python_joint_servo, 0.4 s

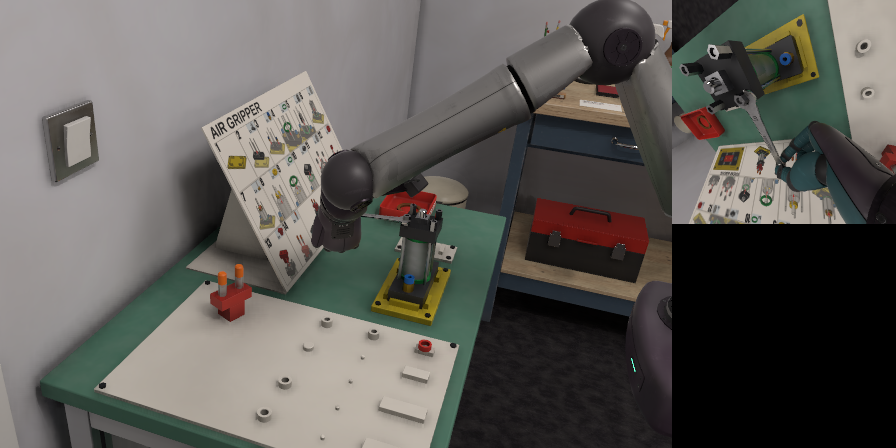R joints -12 41 7 83 123 -63 105, 633 -32 120, 49 -86 -14, -15 8 -99, 0, tips 14 42 124, 16 54 125, 6 45 63, -10 43 56, -22 42 51. Torso joints 633. Base. Camera 345 881 588, 27 -85 -46, -94 -33 6
arm.servo_j([-0.201, 0.719, 0.116, 1.445, 2.145, -1.107, 1.827])
arm.gripper.move(0.000)
arm.move_thumb(0.014, 0.042, 0.124)
arm.move_index(0.016, 0.054, 0.125)
arm.move_middle(0.006, 0.045, 0.063)
arm.move_ring(-0.010, 0.043, 0.056)
arm.move_little(-0.022, 0.042, 0.051)
torso.move(0.633)
base.move(0.000, 0.000, 0.000)

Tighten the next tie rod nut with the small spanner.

arm.servo_j([-0.195, 0.736, 0.108, 1.415, 2.164, -1.142, 1.836])
arm.move_thumb(0.015, 0.052, 0.120)
arm.move_index(0.018, 0.041, 0.120)
arm.move_ring(-0.011, 0.043, 0.056)
